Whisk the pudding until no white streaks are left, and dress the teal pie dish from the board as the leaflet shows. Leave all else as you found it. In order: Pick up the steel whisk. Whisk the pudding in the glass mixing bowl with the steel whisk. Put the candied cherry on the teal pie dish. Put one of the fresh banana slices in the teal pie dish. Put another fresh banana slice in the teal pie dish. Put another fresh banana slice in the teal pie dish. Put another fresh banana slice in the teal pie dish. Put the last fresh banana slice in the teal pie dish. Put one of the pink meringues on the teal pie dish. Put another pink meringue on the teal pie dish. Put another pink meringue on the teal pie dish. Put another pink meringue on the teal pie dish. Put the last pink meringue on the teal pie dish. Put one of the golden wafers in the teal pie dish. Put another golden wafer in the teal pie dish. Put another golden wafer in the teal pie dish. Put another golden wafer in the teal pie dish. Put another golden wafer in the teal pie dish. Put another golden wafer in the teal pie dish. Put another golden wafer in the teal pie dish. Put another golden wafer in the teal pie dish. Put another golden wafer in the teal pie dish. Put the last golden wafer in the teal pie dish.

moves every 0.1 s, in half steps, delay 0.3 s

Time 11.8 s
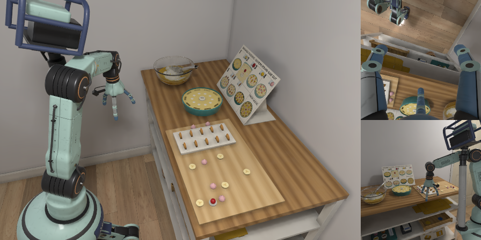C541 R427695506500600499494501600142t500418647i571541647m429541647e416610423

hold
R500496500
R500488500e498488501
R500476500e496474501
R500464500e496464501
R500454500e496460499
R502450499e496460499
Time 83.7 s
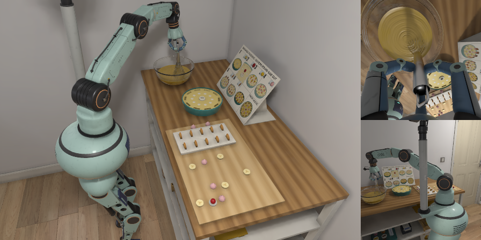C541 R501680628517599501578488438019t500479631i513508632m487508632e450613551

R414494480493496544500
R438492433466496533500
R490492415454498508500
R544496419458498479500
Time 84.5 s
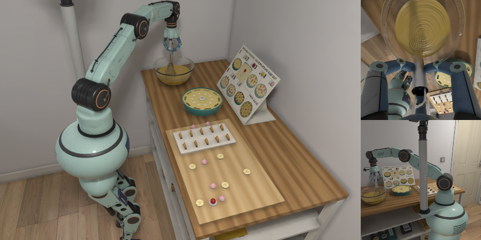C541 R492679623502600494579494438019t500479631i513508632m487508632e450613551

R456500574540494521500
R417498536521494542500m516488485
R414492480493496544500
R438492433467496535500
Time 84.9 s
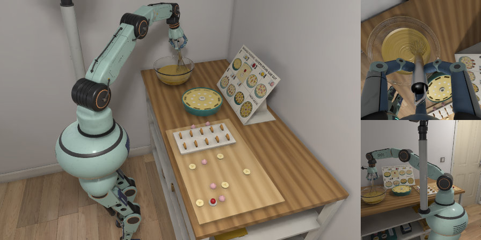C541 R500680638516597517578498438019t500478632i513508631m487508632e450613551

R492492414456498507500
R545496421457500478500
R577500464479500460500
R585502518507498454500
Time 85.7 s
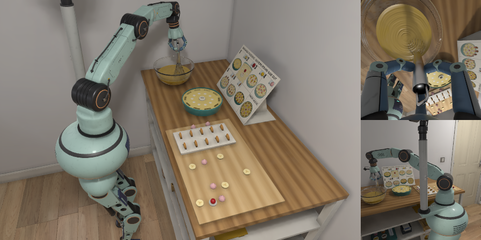C541 R502679628518598500577486438019t500478631i513508632m487508632e450613551

R414494480493496544500
R438492433467496535500
R492492414456498507500i486491489
R545496421457500478500
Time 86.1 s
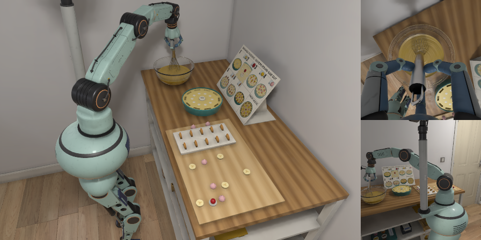C541 R490680640499598520578513439019t500478632i513508631m487508632e450612550

R575500466479500460500
R585502518507498454500
R556504564532498469500
R509504589548496492500
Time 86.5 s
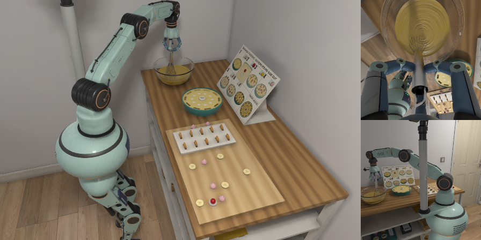C541 R492679623502600493578494438019t500479631i513508632m487508632e450613551

R455502572540494521500
R417496536522494544500t500514490i485490487m515488486
R416492480493496544500
R438492433466496533500t500515490i486490489
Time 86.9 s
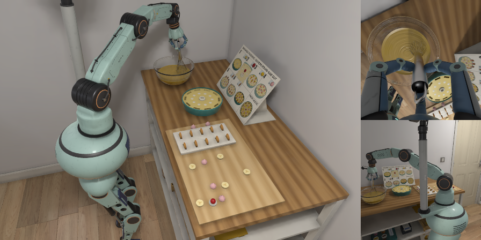C541 R500680638516597517579498438019t500478632i513508632m487508631e450612550

R490492415454498508500
R535496418455500483500
R535498450471500482500
R513498481
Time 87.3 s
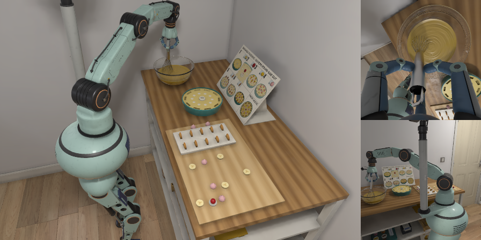C541 R485679631491599506578511439019t500478632i513508631m486507632e450612550

hold
R499500498
R504500499499500498500
R526498502502498485500
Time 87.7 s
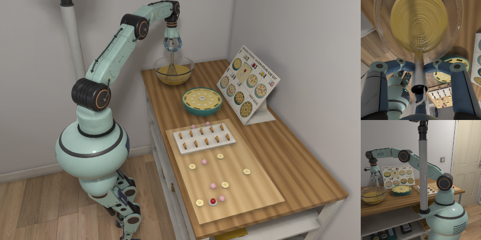C541 R491678622501599490578493438019t500478631i513508632m487508632e450614551

R550496514506498471500
R554498546524498470500
R541504577543496476500
R495502585547496502500
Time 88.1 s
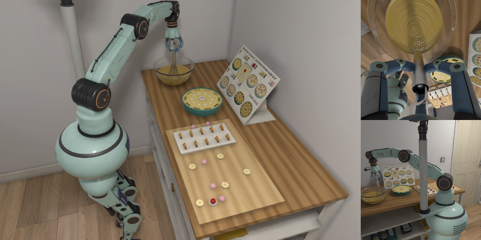C541 R495678622508599491578488439019t500478631i513508632m487508632e450613551

R447498571540496527500
R420496520515496541500
R417494469487494546500
R453492431465496528500
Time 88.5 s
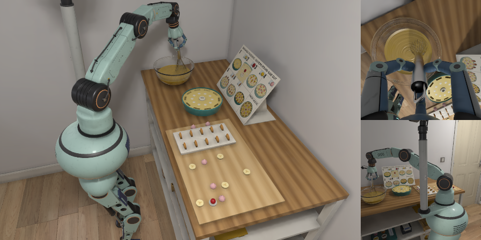C541 R498679638513598518579500438019t500478632i513507632m487507631e450612550

R503494413453498502500
R549496437465500473500
R580500475484500455500
R575502527514500458500
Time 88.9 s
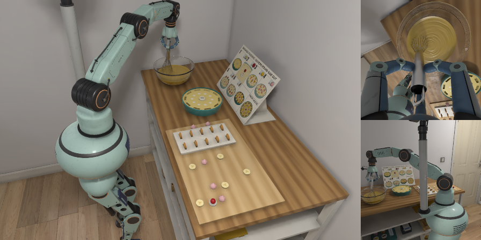C541 R486678630492600504578509439019t500478632i513507632m487507632e450612550

R549504571538498474500
R494502583544496501500
R446500569537494526500i485490487m515488488
R419494521515494541500
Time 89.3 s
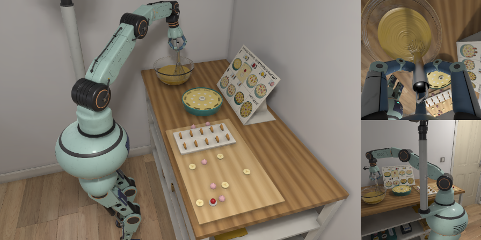C541 R501678629518598503577488438019t500478632i514507632m487507631e450612551

R417492469487496546500
R455492430464498526500
R503494413453498502500
R549496435463500474500
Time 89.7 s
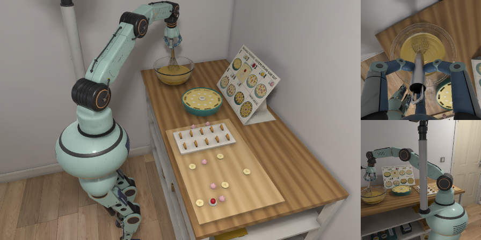C541 R489678638498598519578513439019t500478632i513507631m486507632e450611550

R580500475486500454500
R574504529514498458500
R547504571538496474500
R496504583544496501500
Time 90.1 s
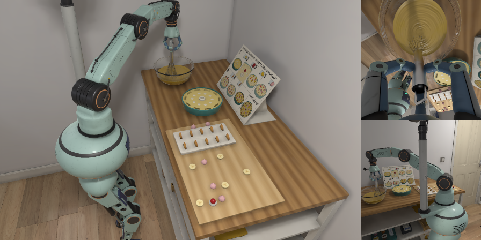C541 R493678624505600493578492438019t500478632i513508632m486507632e450613551

R447498571540496527500
R419496521515496541500
R417492469487494546500
R455492430465496528500
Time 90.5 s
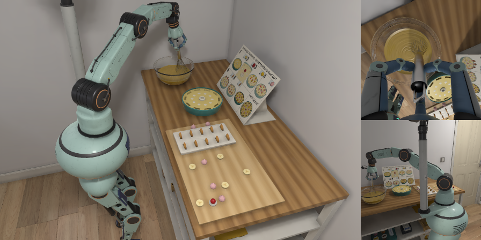C541 R498679638514598517579500438019t500478632i513507632m487507632e450612550

R503494415454498502500t500515489i486490489m516490486
R554498450470500472500
R583502497497500455500
R556504546523500468500
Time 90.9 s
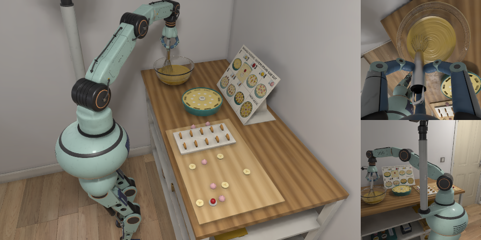C541 R486678630492600504578509439019t500478632i513508631m486506632e450612550

R510504572539498492500
R459500550529498518500
R432496511507498536500
R451494463481498527500
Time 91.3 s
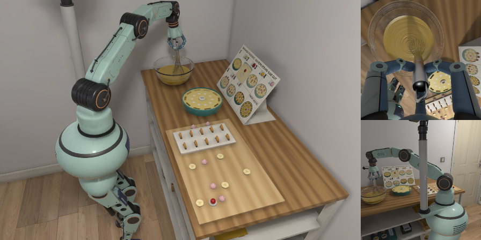C541 R498679632513599508578495438019t500478632i514507632m487507631e450612550

R489494432464498507500
R527494437467500487500
R555496460477502472500
R564500503500500466500
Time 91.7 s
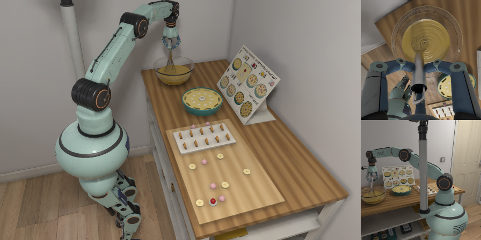C541 R489678631497600506579506438019t500479631i513508632m486507632e450612550

R557504543522498468500i485489487
R517504562534498487500
R476502564536496510500
R452498540524496524500
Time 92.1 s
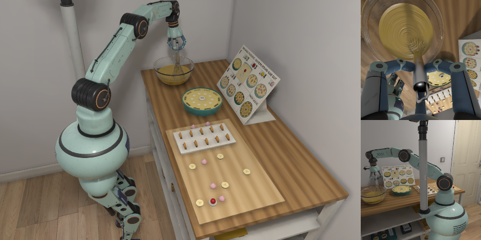C541 R500678627516599499577486438019t500479631i513508632m487507632e450613551

R445498511507496529500
R460498492497498524500
R481498485493500513500
R494498487495500506500
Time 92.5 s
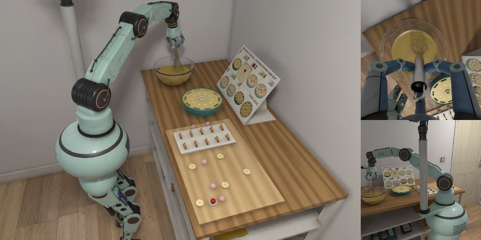C541 R495678637508598517579504438019t500479631i513508632m487507632e449611550

Rm516491486
hold
hold
R505500496502502506500t500512492i488490490m514492489
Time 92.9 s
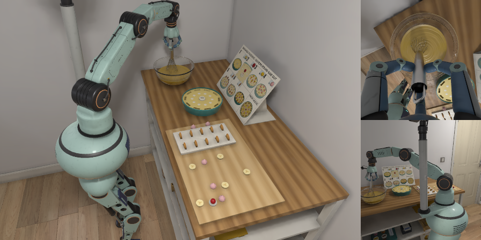C541 R490678635500599514578509439019t500479631i513508632m486507632e450611549

R512500490505506511500t500511493i490491491m512493491
R523502478508512519500t500510493i491492492m511494492
R535506470512514526500t500509494i492493493m510494493
R546512465516512531500i492493494m509495494
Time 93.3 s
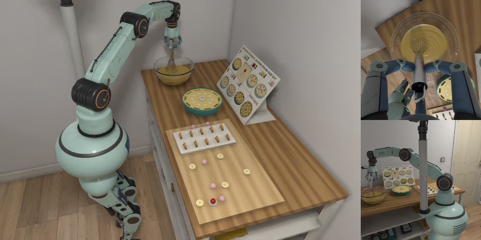C541 R491678634497599515577512438019t500479631i514508632m487507632e451611549

R551518461518506530500t500508495m508495494
R550524459519502528500i492493494
R545532461518500526500
R536538466514500519500i493494495m507495495
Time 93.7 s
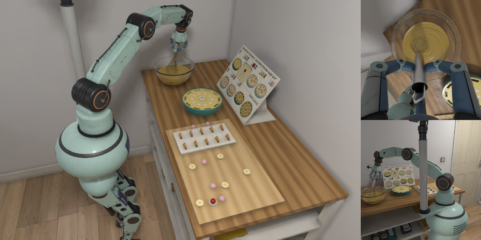C541 R499680628480595525567532433019t500479631i514508632m487507632e458611544

R529542472510500512500
R522548476503500503500
R519550480497500497500t500507496
R514548485493500492500
